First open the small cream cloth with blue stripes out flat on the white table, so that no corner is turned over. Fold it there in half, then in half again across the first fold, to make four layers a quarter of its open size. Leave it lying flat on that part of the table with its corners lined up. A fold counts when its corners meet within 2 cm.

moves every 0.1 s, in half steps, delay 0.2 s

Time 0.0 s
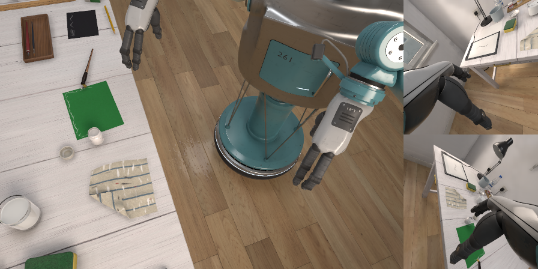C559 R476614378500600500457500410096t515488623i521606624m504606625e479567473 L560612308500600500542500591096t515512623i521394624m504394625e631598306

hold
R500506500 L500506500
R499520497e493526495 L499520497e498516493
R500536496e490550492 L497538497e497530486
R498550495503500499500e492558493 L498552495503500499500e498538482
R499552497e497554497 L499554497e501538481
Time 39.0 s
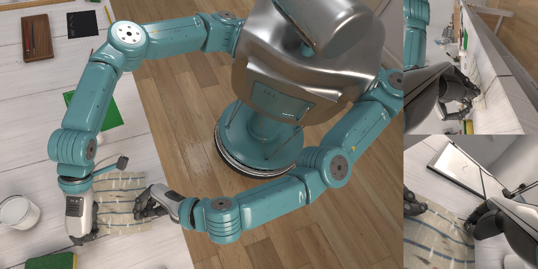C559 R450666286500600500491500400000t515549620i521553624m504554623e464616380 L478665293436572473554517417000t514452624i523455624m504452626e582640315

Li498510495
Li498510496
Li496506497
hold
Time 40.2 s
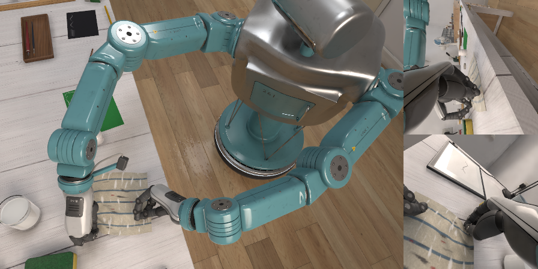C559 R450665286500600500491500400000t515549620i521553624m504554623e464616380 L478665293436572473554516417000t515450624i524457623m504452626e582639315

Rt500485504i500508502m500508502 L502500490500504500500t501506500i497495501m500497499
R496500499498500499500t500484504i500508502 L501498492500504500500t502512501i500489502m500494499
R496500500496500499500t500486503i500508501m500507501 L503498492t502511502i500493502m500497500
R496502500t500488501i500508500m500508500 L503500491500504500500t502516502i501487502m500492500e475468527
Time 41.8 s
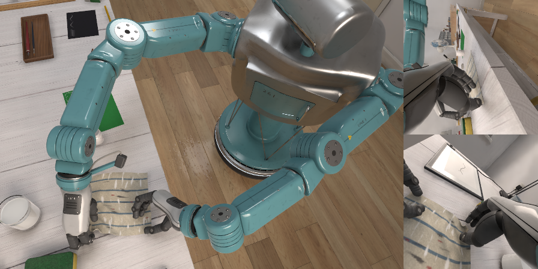C559 R449665286500600496491496401026t515526625i521567625m504567625e463616382 L479666290437572473551512415026t514474624i521433625m504433625e577633320

Rt500502500i500499500m500498500 Le502504501
R500506500500500500500t500505499i500498500m500499500 Lt502493499i500504499m500502499
R499506502t500503500m500498500 L497508501503500499500t502486497i500509498m500505499
R499506502497500501500t500503499m501500500 L497508503504500500500t503482495i500512497m500506498e497504501
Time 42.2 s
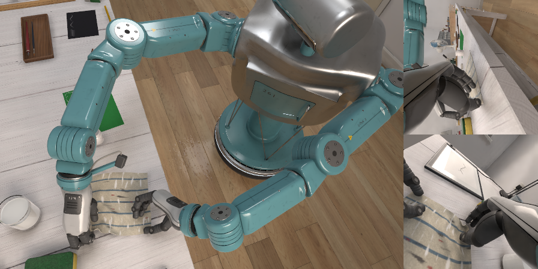C559 R449665286500600496491496401024t515527624i521566625m504566625e463616382 L479666290436572472551512415025t514473624i521433625m504433625e578633320

R500506504496500500500t501507498i500496499m500498499 L499506502504500501500t502486496i500511497m500505499e505508493
R500506504t500502500i500497500m500496500 L501506498504500501500t501491497i500509498m500504499e503504497
R500504504497500501500t501504500m500499500 L501506498504500501500m500503499e496500505
Rt501508498i500495498m500497499 Li500505499m500503499e495500507
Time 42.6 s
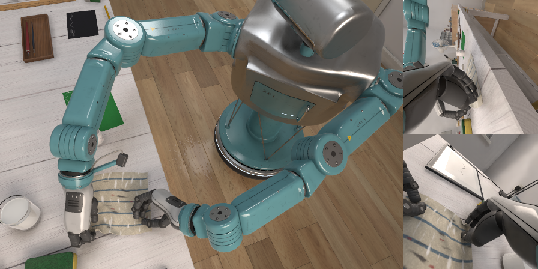C559 R449666287500600494491494401015t516533623i521563625m504564624e462616384 L478666290436572474551515415000t516456620i521443623m504439624e578634320

R500504500498500499500t501514495i500490496m500495498 Lt500498500m500503500
Rt501513496 Lt499513505i501493503m500497503
Li501491503
Rt500504499i499496500 Li501490503
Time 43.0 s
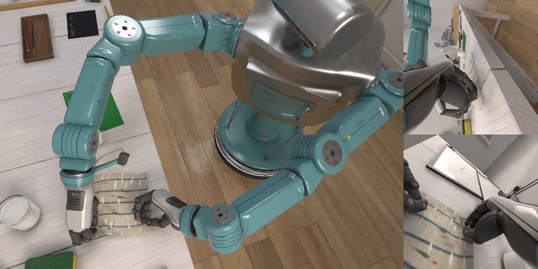C559 R449666287499600492491492401000t516543620i521556622m504560623e461616385 L478666291435572475550516415000t516457621i521444623m504442624e577633321

Rm500499500 Lt500506501i501491503m500499500
Lt500505501i501493502
Rt500501500i500498500m500499501 L498504499t501505501
Rt500498501i501500500m500501501 L498498499t501504501
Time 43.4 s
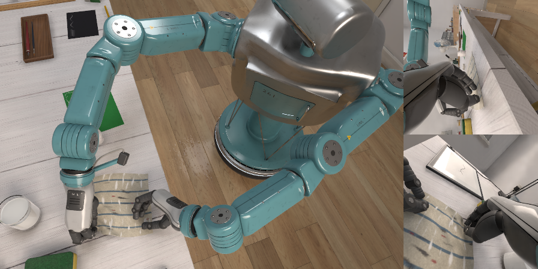C559 R449666287499600492491492401000t515543621i520556624m504558623e461616385 L479666290435572475551516415014t514467624i521438626m504438625e577633320

Rt500497502 L498494499501496498500t501507501i500493501m500496500e501496498
Rt500496502i500501501m500501501 L497494497501492496500t501507500i500497500e518508479
Rt500496502i500502501m500501501 L498496499500484494500i499500499m500495500e529512468
Rt500497501 L496500499502476488500t500501500e528504470
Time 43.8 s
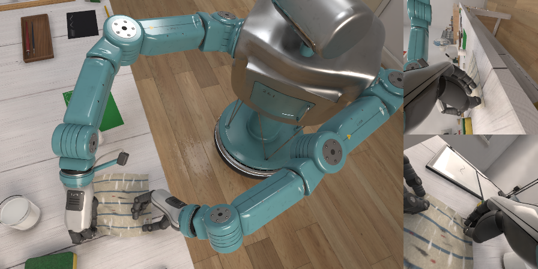C559 R449666287499600492491492401002t515540623i521556624m504559624e461616385 L478665290437573473553516417025t515473625i522431627m504436625e578633319

Rt500497501 L496496499502474488500t500501500i500500499m500497500e518490481
L496500494502472488500
Rt500497501 L498498495502474490500t500501500i500498500m500498500
Rt500492501i500504500m500503500 L498498499501480492500i500499500
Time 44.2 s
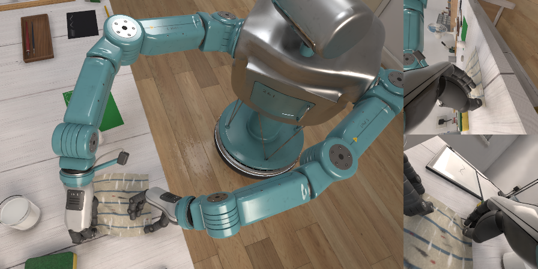C559 R449666287499600492491492401005t515538623i521558625m504559625e461616385 L478665289450578463569511429028t515475625i521432626m504432625e582632315

Rt500491501 L499502497500488494500
Rt500490502 L498506499
Rt500491502 L500510500
L500512500
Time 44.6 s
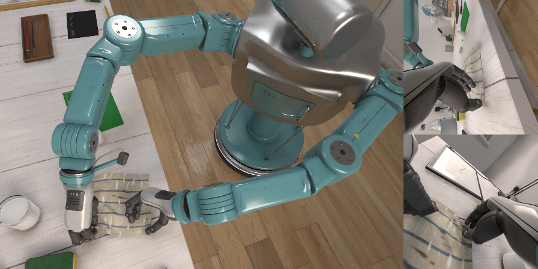C559 R449665287499600492491492401013t515534624i521561625m504562625e461616385 L478665288457580459576508436030t515475625i521431626m504431625e582630315

Rt499493501 L500510500
hold
Lt501501500
Rt500496501
Rt500497501
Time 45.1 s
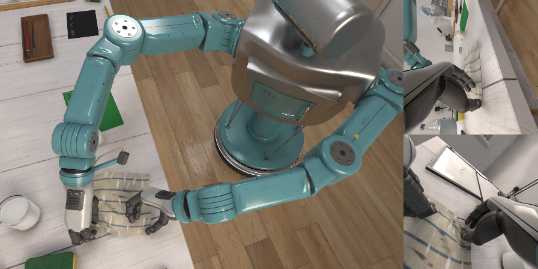C559 R449665287499600492491492401017t515530625i521562625m504562625e461616385 L478666289457580459576508436030t514475624i521431625m504431625e582631315

L500508500501500498500t501497500i500501500m500501500
Rt500498501 L497508501t501494499i500504499m500502499
L497508501499500497500
L497506501t501495499
Rt500498500 L497506501m500501500
L498506499501502498500
Rt500499500
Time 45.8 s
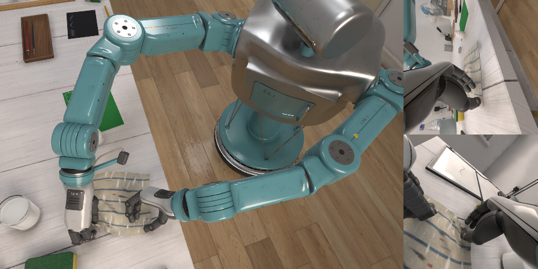C559 R449665287499600492491492401017t515530625i521562625m504562625e461616385 L478666289457580458577508436022t515470623i520433625m504433624e581631315

Lt500499500
Li501502500
Rt500499500 L501506498499504497500
Rt500500501 L502504494497510497500t500502500i501500500m500499500
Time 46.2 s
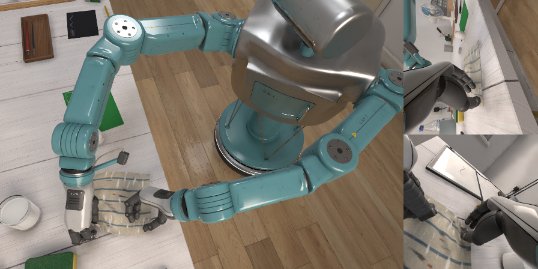C559 R449665287499600492491492401017t515530624i521562625m504562625e461616385 L477666289457581459576508436021t515469623i520434625m504433625e581631316

Rt500500501 L505504493498512495500t500508501i500495501m500495501
Rt500501500 L507504492497508497500t500510501i500494501m500494501
L507506492
L507506492t500508500i501491500m500494500
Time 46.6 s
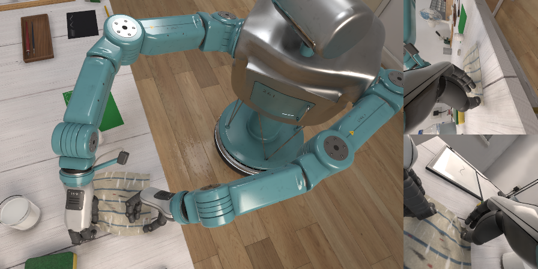C559 R449665287499600492491492401016t515531625i521562625m504562625e461616385 L478665288456581460572506431027t515473624i521431625m504431625e578630319

L505508493501500498500i501492500
L502508494502500501500i501493500
L499510497i501495500
hold
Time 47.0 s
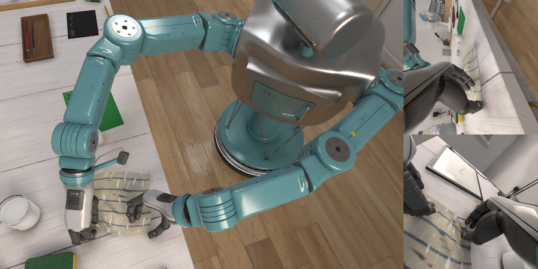C559 R449665287499600492491492401016t515531624i521562625m504562625e461616385 L479666287456581460572506431042t515481624i521424625m504424625e580631317

Lt501498500i501500500m500501500
L497510501t501494500i500503500m500502500
L497510503502502501500i500504500
L497510503
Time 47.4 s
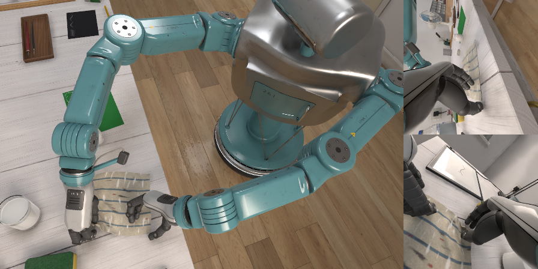C559 R449665287499600492491492401016t515531624i521562625m504562625e461616385 L479666287455580461572506431042t514481624i521423625m504424625e580631317

L497510501t502496500i501503500m500502500
L497508503
L497508503503500499500t502496500
L497508503i500503500m500502500
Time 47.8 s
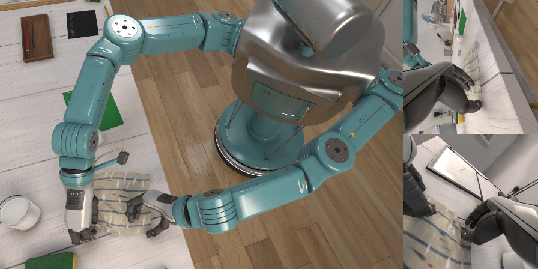C559 R449665287499600492491492401016t515531624i521562625m504562625e461616385 L478666288454580461572507431035t514477624i521426625m504427625e579631318

Rt500501500 L497508503
Lt502496500m500502500
Lt502496499i501502500
hold
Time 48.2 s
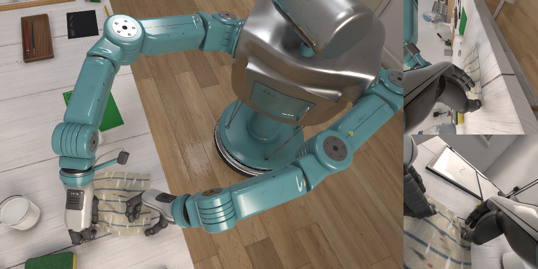C559 R449665287499600492491492401015t515532624i521562625m504562625e461616385 L478666288455581462572508431032t513475624i520429625m504429625e578631319

L500508500500500500500t502496500i501503500m500502500
L500508500t501498500
hold
Lm500502500
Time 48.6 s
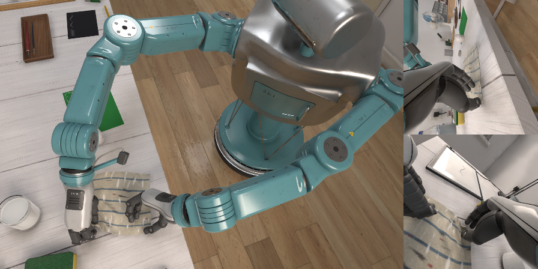C559 R449665287499600492491492401015t515532624i521562625m504562625e461616385 L478666288454580462572508431026t514471624i521430625m504430625e579631318

Rt500499500 L500508500502502501500t501498500i500503500
L500510500504502501500
L497510501504500501500t501498500
L497510501504500501500t502497500i501503500m500501500
L495510502m500502500
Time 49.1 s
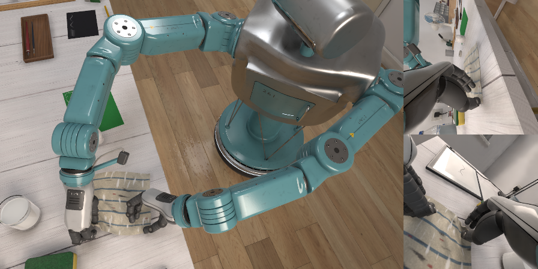C559 R449665287499600492491492401015t515532624i521562625m504562625e461616385 L478666288453580463572510431024t514470624i520431625m504432625e579632318

L496510500503500503500i501503500
L497510501
Lt502497500i500502500m500502500
R498506499
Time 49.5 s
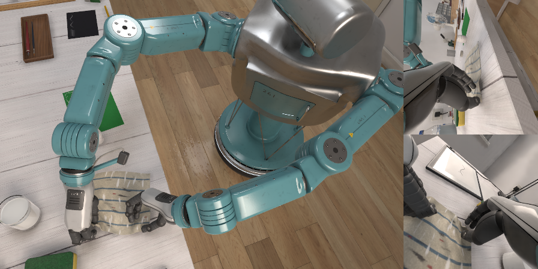C559 R449665287499600492491492401015t515532624i521562625m504562625e461616385 L477666289451580465572513431019t514468624i521434625m504434625e580633317

hold
hold
L497508501t502496499i500504499m500502499
L496508500502502501500t502495499
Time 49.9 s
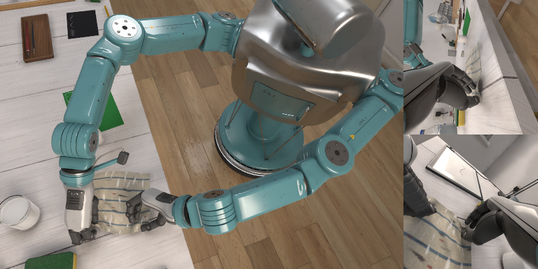C559 R449665287499600492491492401015t515532624i521562625m504562625e461616385 L477666289451580465572514431016t513467624i521435625m504436625e580633317

Rt500499501 L497508501504502501500i500504499m500502499
L497508501504500501500t502497499
L497508501503500503500m500501500
L497508503i500502500
